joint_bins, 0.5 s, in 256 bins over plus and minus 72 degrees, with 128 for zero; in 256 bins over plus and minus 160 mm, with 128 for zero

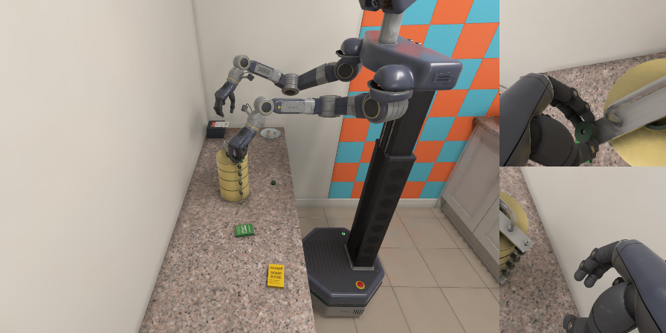R joints 29 69 -47 67 62 -81 -18, 640 -169 344, 0 0 -100, 77 64 0, 42, tips 15 19 125, 24 75 125, 6 75 125, -10 40 66, -21 39 60. L joints -65 69 79 85 -79 -63 20, 566 100 259, 1 0 -100, -83 -56 0, 17, tips 15 -30 124, 24 -61 125, 6 -63 126, -10 -41 57, -21 -40 52. Torso joints 709. Base. Camera 474 1012 872, 4 -81 -58, -100 -3 -3

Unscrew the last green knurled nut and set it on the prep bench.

128 128 128 128 128 128 128 110 128 128 128 128 128 128 128 128 128 128 128 128 128 128 128 134 130 122 109 103 111 179 6 128 130 129 128 126 129 128 127 128 128 127 127 128 127 127 128 128 128 128
